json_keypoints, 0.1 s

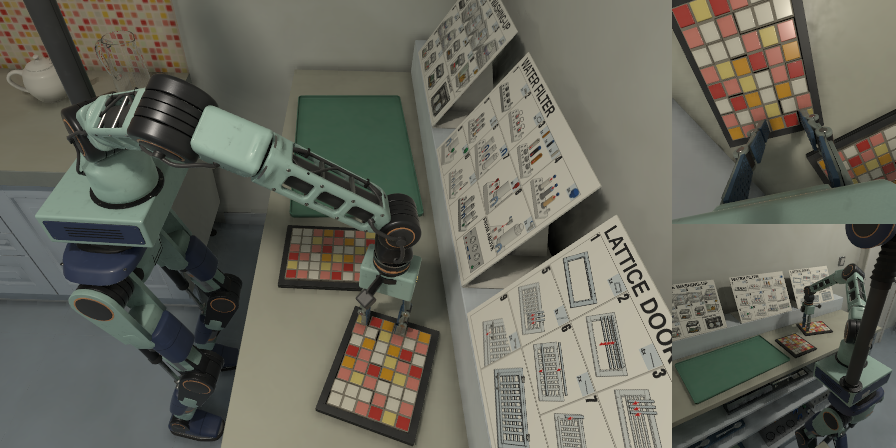R 580 -200 41, 0 0 -100, -96 27 0, 56. Base. Camera 515 -697 835, -4 69 -73, 100 7 1
{"arm": {"points": [580.4, -199.7, 160.6, 616.7, -209.9, 40.6, 543.8, -189.7, 40.6]}, "base": [0.0, 0.0, 0.000]}

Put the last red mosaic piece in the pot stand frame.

{"arm": {"points": [580.5, -199.6, 160.6, 620.8, -211.0, 40.6, 540.0, -188.5, 40.7]}, "base": [-0.1, -0.2, 0.000]}
